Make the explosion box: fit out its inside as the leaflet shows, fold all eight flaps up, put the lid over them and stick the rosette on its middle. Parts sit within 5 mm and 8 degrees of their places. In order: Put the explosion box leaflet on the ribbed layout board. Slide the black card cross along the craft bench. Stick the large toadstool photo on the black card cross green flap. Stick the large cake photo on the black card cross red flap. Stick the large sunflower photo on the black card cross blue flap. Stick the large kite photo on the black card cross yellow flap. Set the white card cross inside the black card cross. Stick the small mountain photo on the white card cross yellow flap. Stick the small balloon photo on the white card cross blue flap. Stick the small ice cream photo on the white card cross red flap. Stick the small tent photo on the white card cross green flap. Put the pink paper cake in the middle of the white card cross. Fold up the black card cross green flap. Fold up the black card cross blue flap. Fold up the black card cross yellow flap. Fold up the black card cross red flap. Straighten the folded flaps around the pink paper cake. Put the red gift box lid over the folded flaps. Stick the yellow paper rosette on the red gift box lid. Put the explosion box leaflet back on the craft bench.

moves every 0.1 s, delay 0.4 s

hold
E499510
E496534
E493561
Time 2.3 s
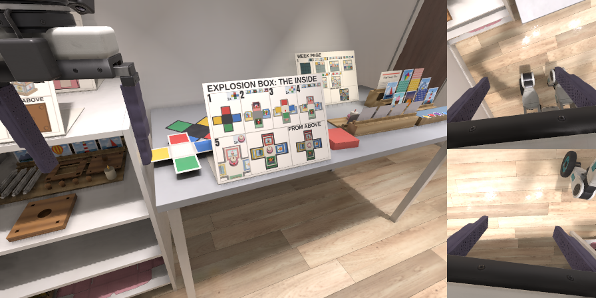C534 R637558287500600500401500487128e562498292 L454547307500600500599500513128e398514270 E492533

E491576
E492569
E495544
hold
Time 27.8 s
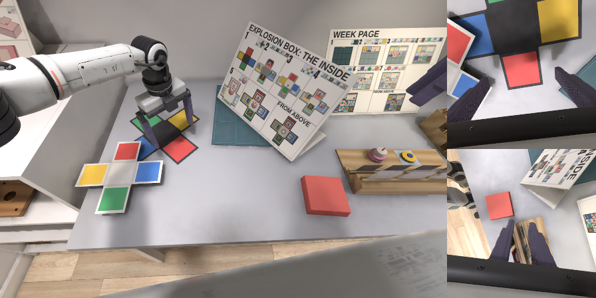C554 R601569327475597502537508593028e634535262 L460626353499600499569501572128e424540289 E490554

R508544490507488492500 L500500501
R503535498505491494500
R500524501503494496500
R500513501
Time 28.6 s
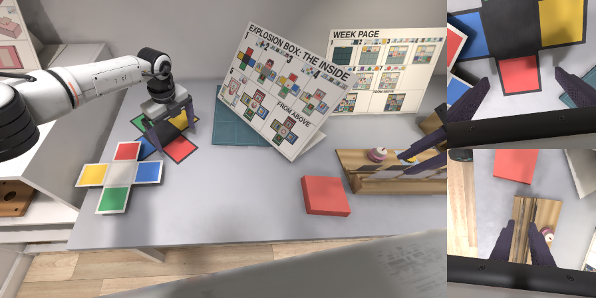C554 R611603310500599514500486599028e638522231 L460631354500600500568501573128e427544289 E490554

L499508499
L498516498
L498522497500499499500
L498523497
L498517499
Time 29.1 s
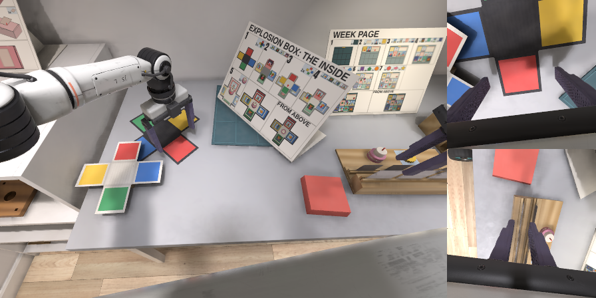C554 R611603310500599515500485599028e638522232 L461631354500600500568500573128e427544290 E490554

L499509500
L500504500
hold
hold
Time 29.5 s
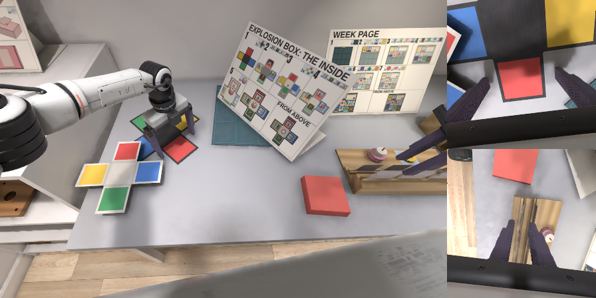C554 R611603310500599514500486599028e638522232 L460640353500600500567500574128e428549289 E490554

L500501500500500500468
hold
hold
hold
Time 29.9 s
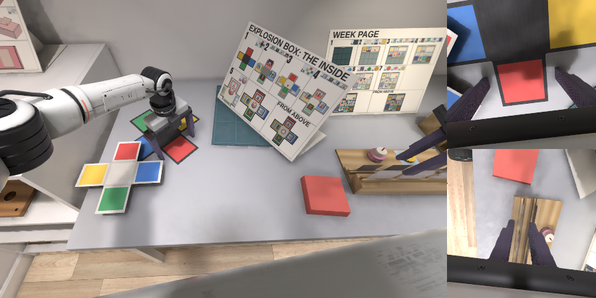C554 R611603310500599515500485599028e638522232 L459642353500600500567500574128e429550289 E490554

hold
L501502500
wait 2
L503498503
L507495506
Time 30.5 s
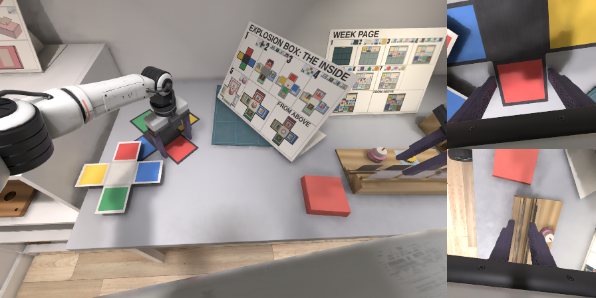C554 R611603310500599514500486599028e638522232 L459642353500600500567500574097e429550289 E490554

L512494505
L515494502
L521495499
L528496496501498500500
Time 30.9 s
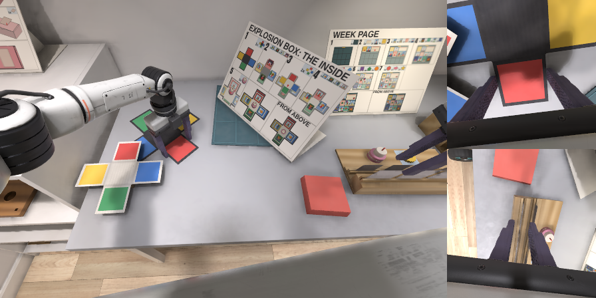C554 R611603310500599515500485599028e638522232 L460642354500600500567500574097e430550289 E490554

L535497492501497500500
L540497489500496500500
L544498483500496500500
L547499477500495500500
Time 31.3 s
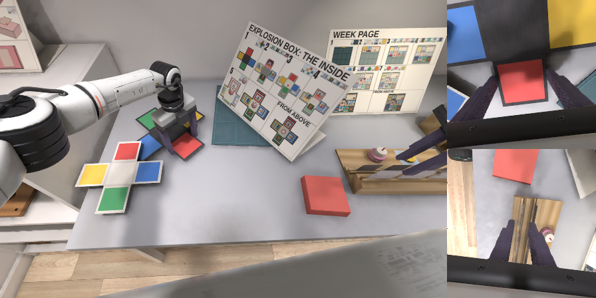C554 R611603310500599514500486599028e638522232 L467639355500600500567500574097e436550290 E490554

L548500468500494500500
L548500461500494500500
L544500458500494500500
L540500458499494499500e510494500
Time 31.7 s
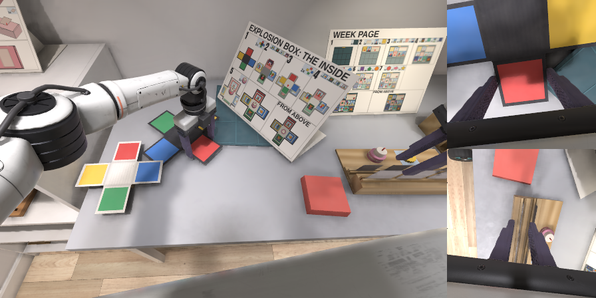C554 R611603310500599514500486599028e638522232 L484638350500600500563500578097e442549290 E490554

L534500458499493499500
L530500458499493500500
L526500457500494500500
L523501458500495500500
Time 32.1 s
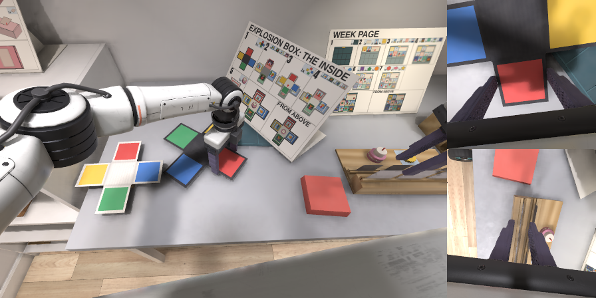C554 R611603310500599514500486599028e638522232 L504638334500600501556500583097e447547290 E490554

L519502463499495500500
L515503470499496500500
L510505478
L505506487499499499500
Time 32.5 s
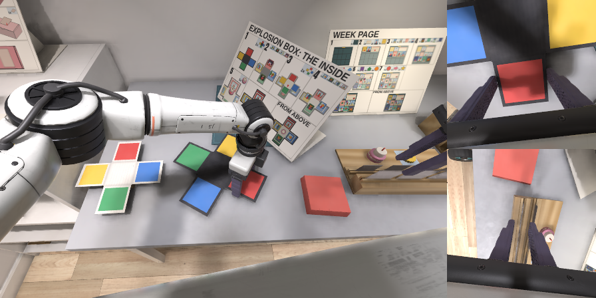C554 R611603310500599514500486599028e638522232 L518638315500600501547500588097e451545290 E490554

L502506494
L500506499
L500504500
L500503500500500501525
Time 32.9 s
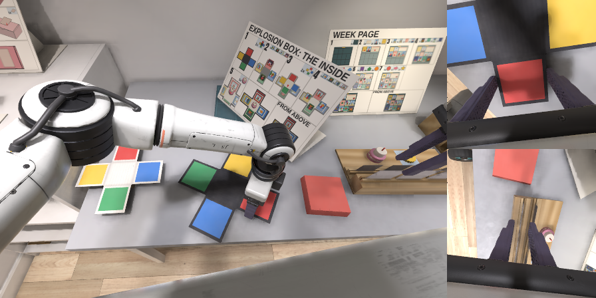C554 R611603310500599514500486599028e638522232 L524640302500600500542500591097e455545290 E490554

hold
L499502500500500500500
hold
hold
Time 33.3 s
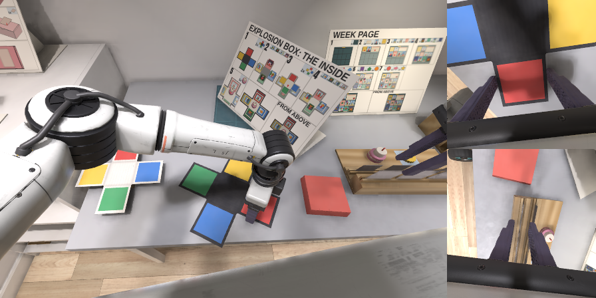C554 R611603310500599514500486599028e638522232 L525642300501600499542500591097e455547290 E490554

hold
hold
hold
R501508501 L500495500
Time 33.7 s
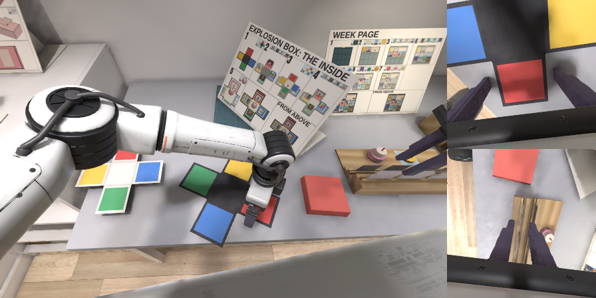C554 R611603310500599515500485599028e638522232 L525642301500600500542500591122e456547290 E490554

R501516502 L498486499
R501519503500499500500 L490474499500498500500
R500518503 L477468500500496500486
R499514502 L461470500500494500500
R499509501501500499472 L450476499500493500500
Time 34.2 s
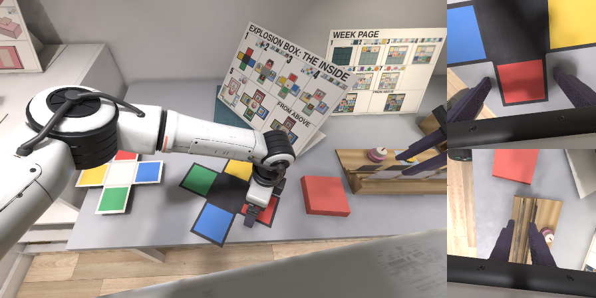C554 R611604310500599515500485599028e638522232 L525641301500600500542500591122e456546290 E490554

R500504500 L444478499499493500500
R500501500500500500500 L442479499499493501500
L441481500499493501500
R500500500 L441483500499492501500e445481481
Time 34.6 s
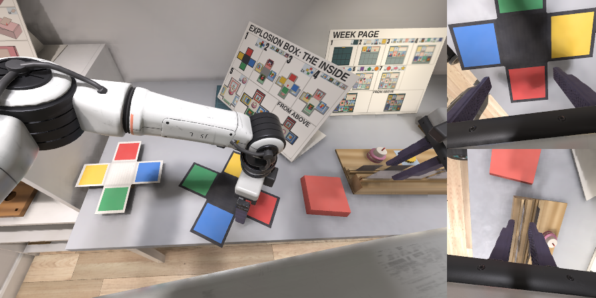C554 R611612311500599514499486599028e638523235 L515629300500600500537500593122e444538292 E490554

L441484499499492501500
L442485498499493501500
L441487498499493501500
L440488498499492501500
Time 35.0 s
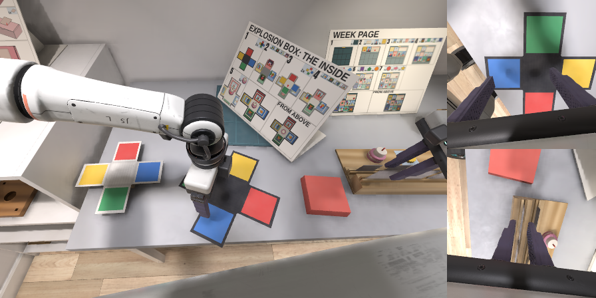C554 R611613311500599515499485599012e638523235 L491620300501600501526499596108e419530288 E490554

L440489498499493501500
L440491497500493501500e461496457
L440495497500492501500e467499457
L442499499499493501500e471502458
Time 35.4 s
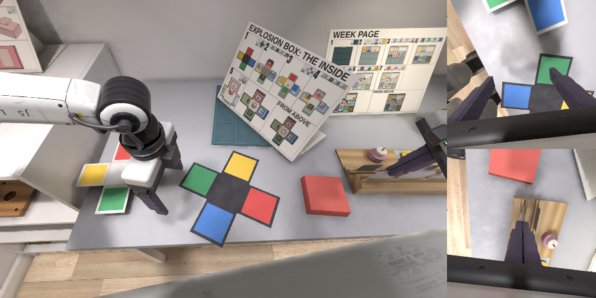C554 R611613311500599515499485599000e638523235 L465613299501600500515499599108e396524275 E490554

L448504500499494501500
L456509500500494501500
L470515500500495501500
L483517500500497501500
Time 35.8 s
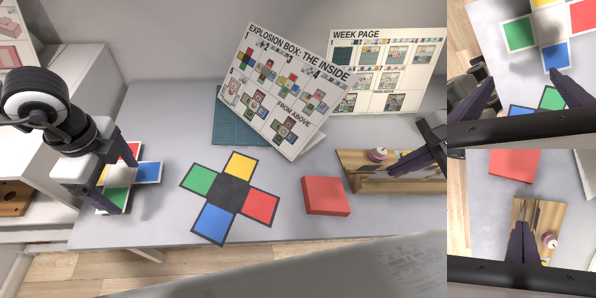C554 R611613311500599515499485599000e638523235 L439609298501600501504499600108e378523256 E490554

L493511500
L498504500500499500500
hold
hold
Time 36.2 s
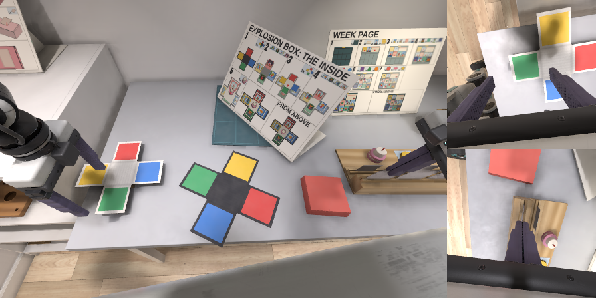C554 R611613311500599515499485599000e638523235 L420613298501600500495500600108e371527244 E490554

R500493499
R499485498500501500500
R493476499500505500500
R484472502500510500500
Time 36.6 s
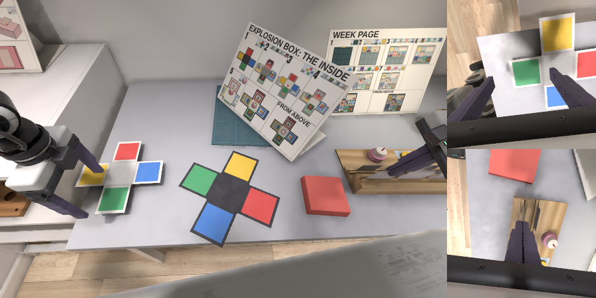C554 R611613311500599515499485599000e638523235 L418616298501600500494500600108e371528243 E490554

R466477507500518500500
R450485511501525500500
R442492512501528500500
R441497510501528500500
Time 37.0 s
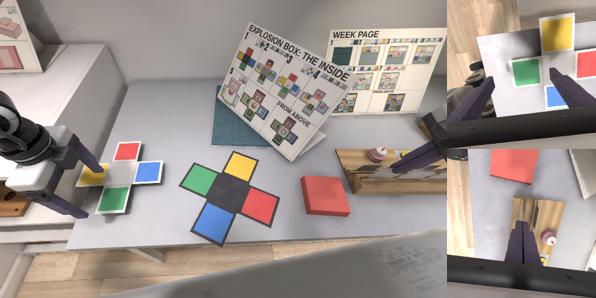C554 R610607311501599515503485599000e638522234 L418616298500600500494500600108e371528243 E490554

R441500510501528500500e477540570
R441502510501529500500e466536571
R441503508500529499500e458532568
R440505504500528500500e451517562
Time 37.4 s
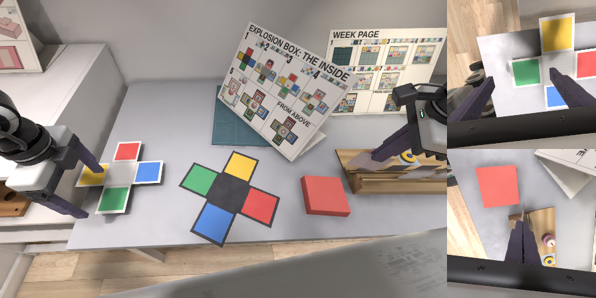C554 R591600314506599515535484592000e638532249 L418616298500600500494500600108e371528243 E490554

R439506503501528500500e450500555
R439507503501528499500e447487550 L500500500
R440510501500528499500e445481543
R441513500501528500500e446481534
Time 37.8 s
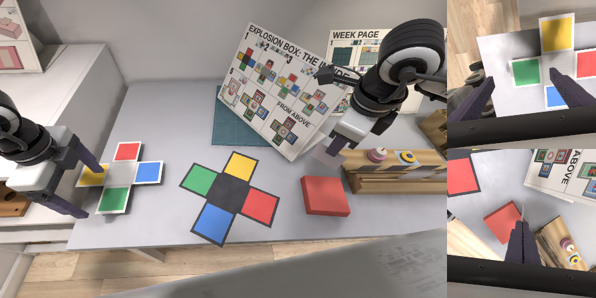C554 R565600318513599512570483570000e623548280 L418616298500600500494500600108e371528243 E490554

R442515498501529500500e445482527 L500500500
R442517496501529500500e442491521
R441519496500528501500
R442521495500527501500
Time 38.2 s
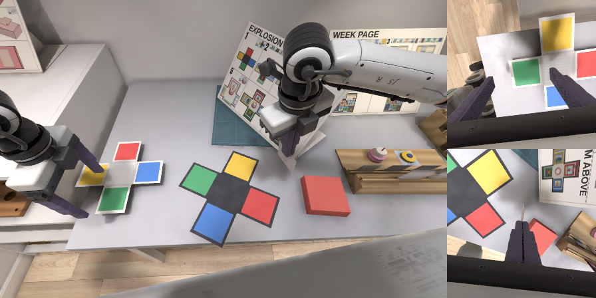C554 R538604319519598506592481535000e600544302 L418616298500600500494500600108e371528243 E490554

R449522494500525501500
R459523493500522501500
R473522495501516501500
R485520497501510501500
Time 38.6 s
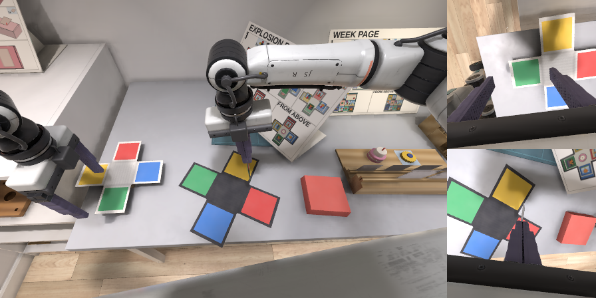C554 R513611318521598498597479493000e574541311 L418616298500600500494500600108e371528243 E490554

R494512498500505501500
R498504499
hold
hold
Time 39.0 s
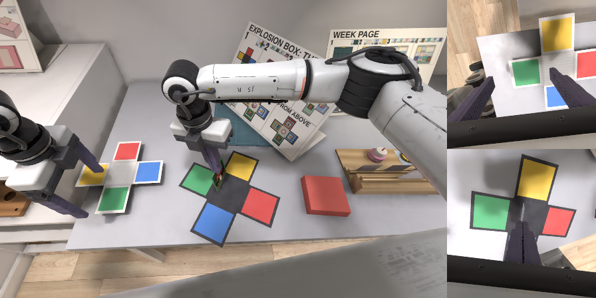C554 R495620316520598491590478462000e556547312 L418616298500600500494500600108e371528243 E490554

R496503500
R492505501500499500500
R488506503
R486506506
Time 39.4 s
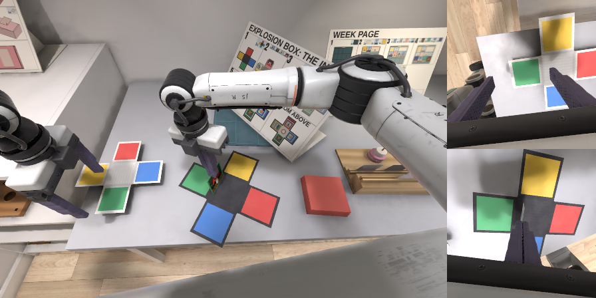C554 R494623315519598491588479458000e555549311 L418616298500600500494500600108e371528243 E490554

R484506508
R482506509
R484507508
R487508506
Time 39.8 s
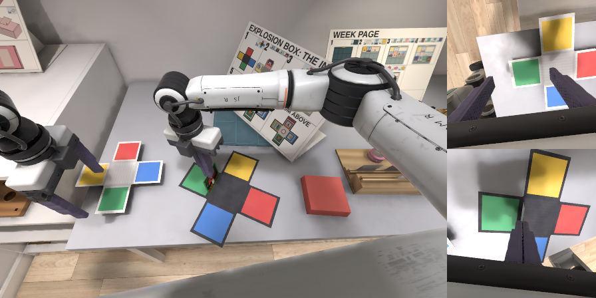C554 R490625316519598491589479459000e552550311 L418616298500600500494500600108e371528243 E490554

R490510505
R492511503
R494510502
R496509502
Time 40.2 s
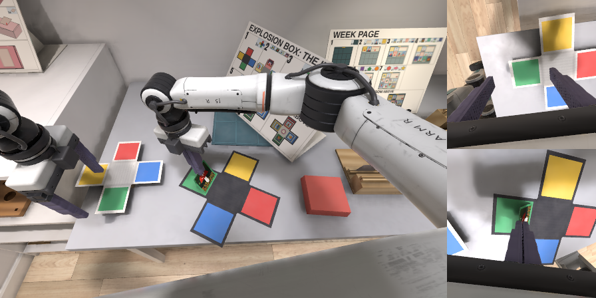C554 R483628320519598490589478459000e543551309 L418616298500600500494500600108e371528243 E490554

R497506501
R499502501
hold
hold
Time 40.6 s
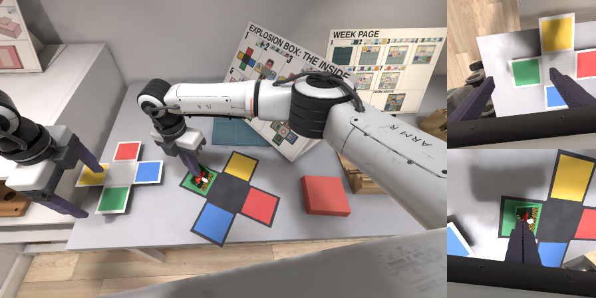C554 R480633321519598490589479459000e538553307 L418616298500600500494500600108e371528243 E490554

R500501500
R499502500
R499503500
R499504501
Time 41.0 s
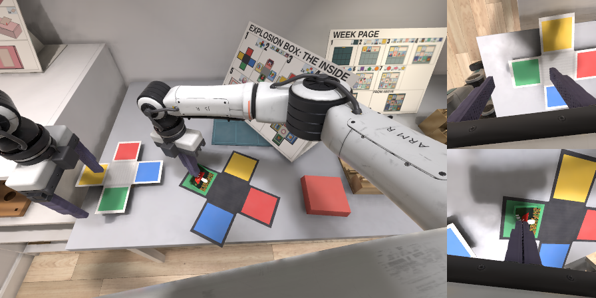C554 R479634321519598491589479459000e537554306 L418616298500600500494500600108e371528243 E490554

R499504501
R499505500
R498505500
R499506500
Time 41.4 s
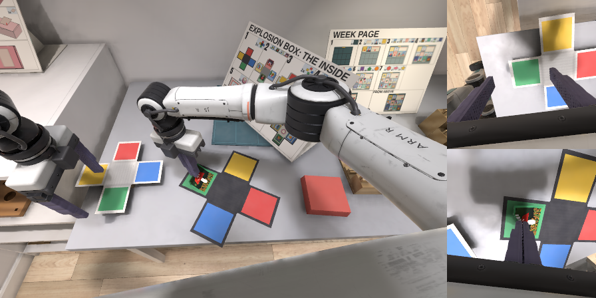C554 R479635321519598491589479459000e537554306 L418616298500600500494500600108e371528243 E490554

R499506500
R499506500
R500500500
hold
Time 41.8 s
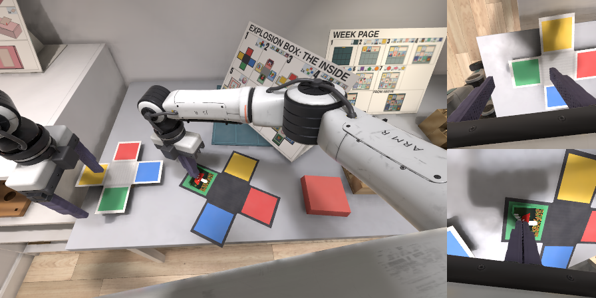C554 R478637322519598491589479459000e536555306 L418616298500600500494500600108e371528243 E490554

hold
hold
hold
hold
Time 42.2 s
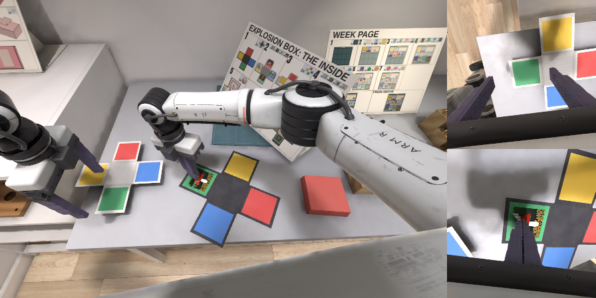C554 R478638322519598491589479459000e535556305 L418616298500600500494500600108e371528243 E490554

R500501500502500505530
R500501500504499509500
R501500500504499510500
R500500501503500508540
R500499500502500505538
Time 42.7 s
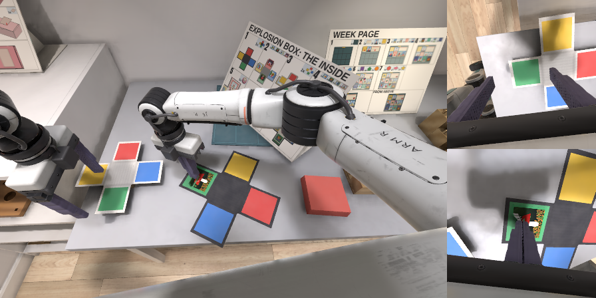C554 R478638322518598491589480459000e536556305 L418616298500600500494500600108e371528243 E490554

hold
hold
hold
R503502499501500501500
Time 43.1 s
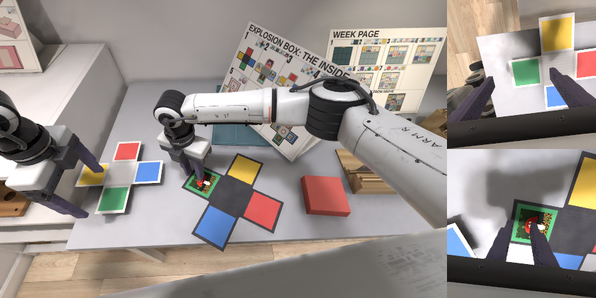C554 R478638322505600497591494459044e546556308 L418616298500600500494500600108e371528243 E490554

R506505497501500503497
R508507496501500503507
R507507497501500503500
R505507498
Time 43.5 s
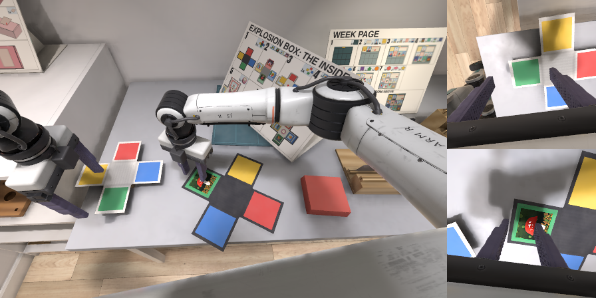C554 R478637322504600498591495459050e548556308 L418616298500600500494500600108e371528243 E490554

R502507499
R501506500
R500505500
hold
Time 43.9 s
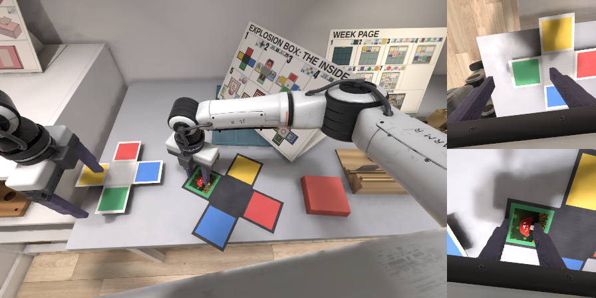C554 R481640320500600499591500459047e554558309 L418616298500600500494500600108e371528243 E490554

hold
R501498500
R503491500500501500481
R515479500500504501500
